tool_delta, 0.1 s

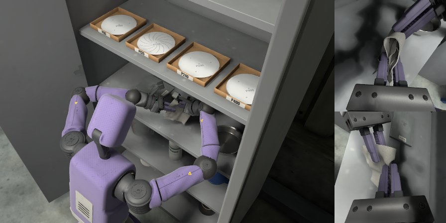R 58 972 897, -49 58 65, 32 -57 75, 3. L 20 1007 909, 91 40 1, 2 0 -100, 9. Camera 1110, 0 75 66, 100 0 0

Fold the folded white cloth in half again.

R500500500500500500502 L499500501500500500501
